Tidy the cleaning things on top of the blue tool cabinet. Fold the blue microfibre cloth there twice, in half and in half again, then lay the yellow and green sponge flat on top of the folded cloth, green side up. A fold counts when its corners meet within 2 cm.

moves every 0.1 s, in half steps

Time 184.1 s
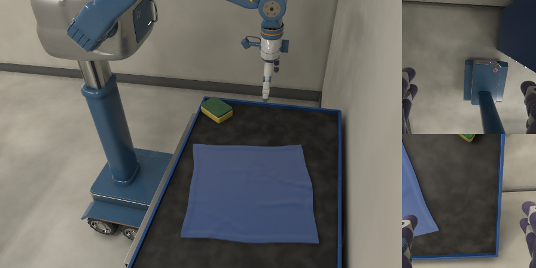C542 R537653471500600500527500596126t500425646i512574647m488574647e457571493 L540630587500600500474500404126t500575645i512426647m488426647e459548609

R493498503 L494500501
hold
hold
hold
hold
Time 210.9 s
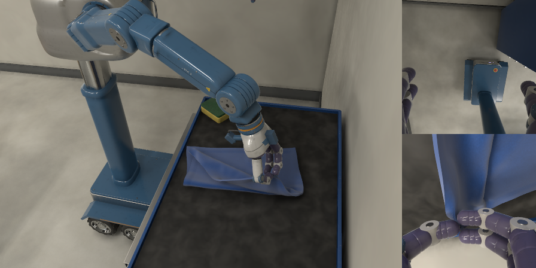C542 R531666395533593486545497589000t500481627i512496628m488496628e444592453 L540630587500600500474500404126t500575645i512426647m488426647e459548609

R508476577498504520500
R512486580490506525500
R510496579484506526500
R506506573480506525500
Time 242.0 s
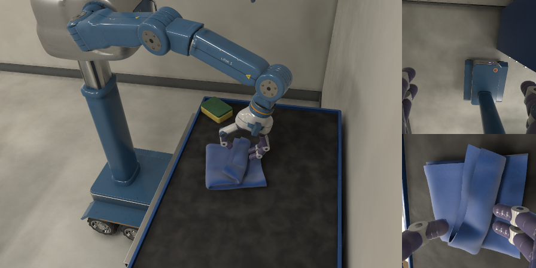C542 R512676423465594502594535497051t500469630i512537643m488538643e460602465 L540630587500600500474500404126t500575645i512426647m488426647e459548609

R461510506500504490500i500505502m500505502
R470498498496506482500i500505502m500505502
R474490491495508476500i500505502m500505502
R473492486494510474500i500505502m500505502
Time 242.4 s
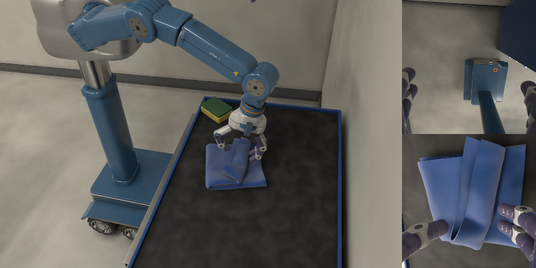C542 R510675422477597500597523493058t500469630i512544645m488544646e452590462 L540630587500600500474500404126t500575645i512426647m488426647e459548609

R471494482495512469500i500505502m500505502
R471494479495514466500i500505501m500505501
R470492476497514466500i500505501m500506501
R469492478497512466500i500505501m500506501
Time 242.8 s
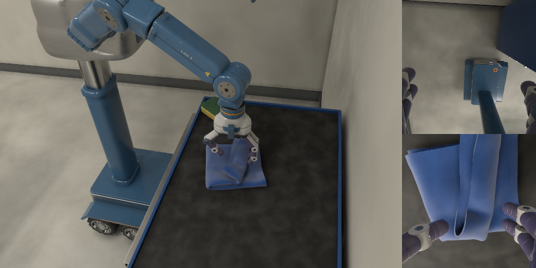C542 R506675418500600498599500484064t500469630i512550647m488551647e437579455 L540630587500600500474500404126t500575645i512426647m488426647e459548609

R473492483498510472500i500505501m500505501
Ri500505501m500505501
R487496498500504497500i500505500m500506500
Ri500506500m500506500
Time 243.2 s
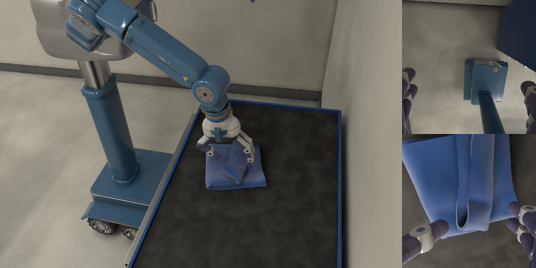C542 R504674415513599497597487480071t500469630i512557648m488558649e427577450 L539630587500600500474500404126t500575645i512426647m488426647e459548609

R492498501i500506500m500506500
Ri500505500m500506500
Ri500505500m500506500
Ri500505500m500506499
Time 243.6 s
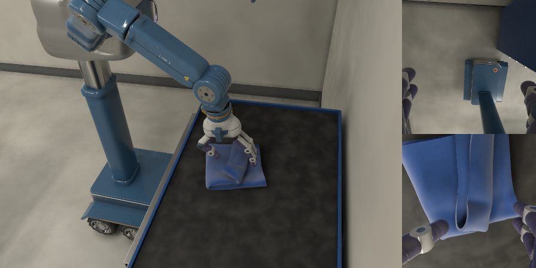C542 R504674415513599497597487480079t500469629i512564648m488566648e427577450 L540630587500600500474500404126t500575645i512426647m488426647e459548609

R491498499i500505500m500506499
Ri500505499m500506498
Ri500506499m500504499
R490496500i500505499
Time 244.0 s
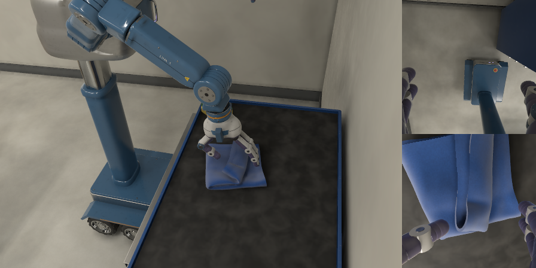C542 R504674415513599497597487480085t500469629i512569648m488572647e427577450 L540630587500600500474500404126t500575645i512426647m488426647e459548609

R488496499498500499500
R484500498497500488500
R478504499495502476500
R474508501495502469500
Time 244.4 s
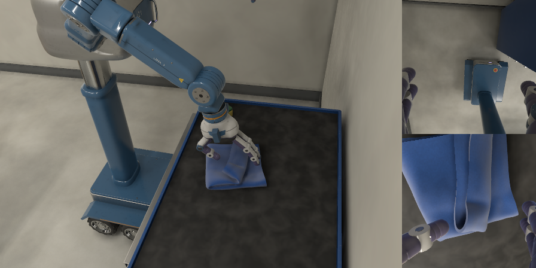C542 R504675415521598495596478480088t500469629i512574647m488574647e421577447 L540630587500600500474500404126t500575645i512426647m488426647e459548609

R474510501495502466500
R474514501493500465500
R476516502492498467500
R479518505494498474500
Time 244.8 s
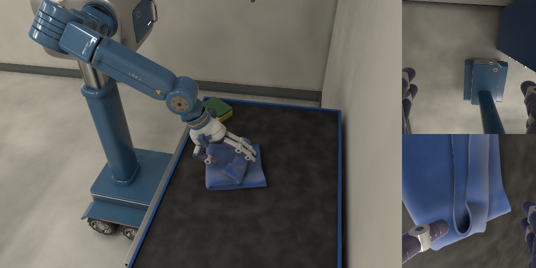C542 R503678415544589491587455482088t500469629i512574647m488574647e403585438 L540630587500600500474500404126t500575645i512426647m488426647e459548609

R485516507495498479500
R490510507
R494502505
R496498505497498500500
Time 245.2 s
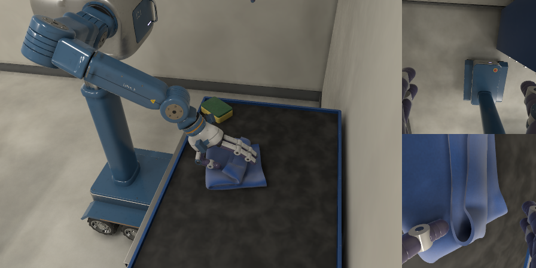C542 R505680415552585489583447483088t500469629i512574647m488574647e400589436 L540630587500600500474500404126t500575645i512426647m488426647e459548609

R496496505
R495496504
R495496504
R490496503
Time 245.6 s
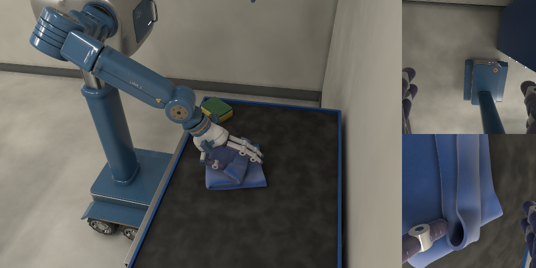C542 R508680414552584489583446483088t500469629i512574647m488574647e406586438 L540630587500600500474500404126t500575645i512426647m488426647e459548609

R485498507
hold
hold
hold
hold
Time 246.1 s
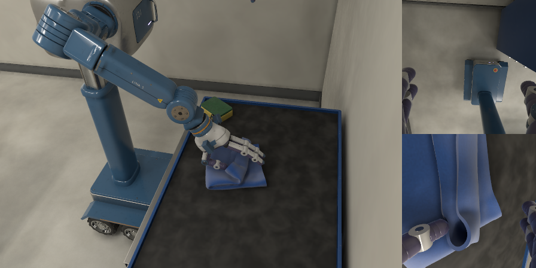C542 R509681414553584489583446483088t500469629i512574647m488574647e407586438 L540630587500600500474500404126t500575645i512426647m488426647e459548609

R482486504
R488476503
R493468503
R499468502
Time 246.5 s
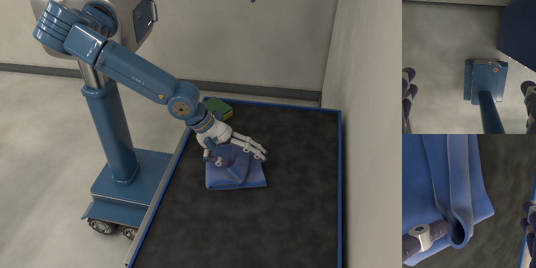C542 R510676414553584489583446483088t500469629i512574647m488574647e408584439 L540630587500600500474500404126t500575645i512426647m488426647e459548609

R503470500498498503500
R507476497
R512482497499500504500
R517488497501502506500
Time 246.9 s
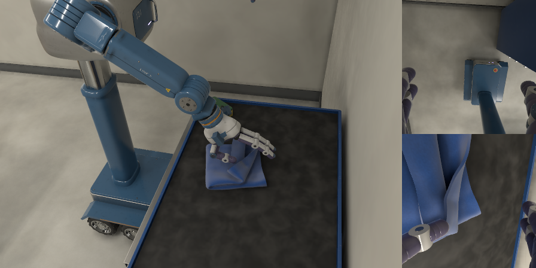C542 R516673413551586490584448483088t500469629i512574647m488574647e414580443 L540630587500600500474500404126t500575645i512426647m488426647e459548609

R517492497501502506500
R514494501
R504496501
hold
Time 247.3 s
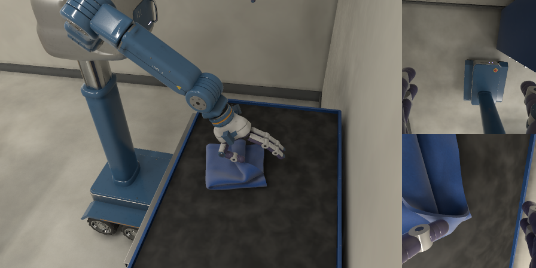C542 R521672412549587490585450482088t500469629i512574647m488574647e423579447 L540630587500600500474500404126t500575645i512426647m488426647e459548609

hold
hold
hold
R486496502
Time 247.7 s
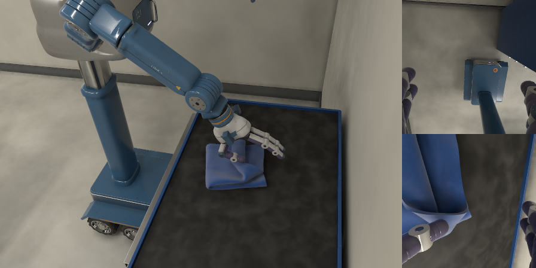C542 R520672412549587490585450482088t500469629i512574647m488574647e423579447 L540630587500600500474500404126t500575645i512426647m488426647e459548609

hold
hold
hold
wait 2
R476496502499490504500
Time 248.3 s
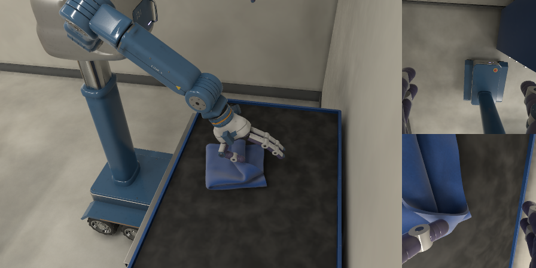C542 R520672412549587490585450483088t500469629i512574647m488574647e423579447 L540630587500600500474500404126t500575645i512426647m488426647e459548609

R466494505501478506500
R462494505501472506500
R460496504499470504500
R462498505499470504500
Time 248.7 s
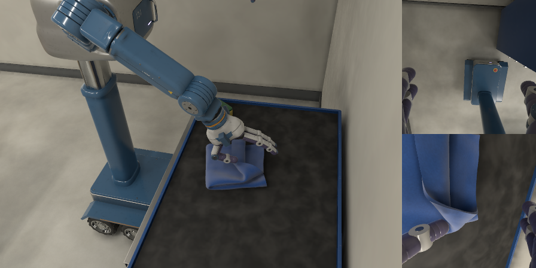C542 R515672413547588500588453501088t500469629i512574647m488574647e418580444 L540630587500600500474500404126t500575645i512426647m488426647e459548609

R464498506499470504500
R464504509499470504500
R465510511499470504500
R468514514501470506500
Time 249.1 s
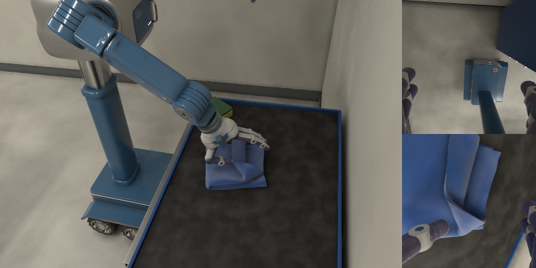C542 R511673415545589509587454518088t500469629i512574647m488574647e415582442 L540630587500600500474500404126t500575645i512426647m488426647e459548609

R471516513499470504500
R479520515499470504500
R485522514499472504500
R489520515499476504500
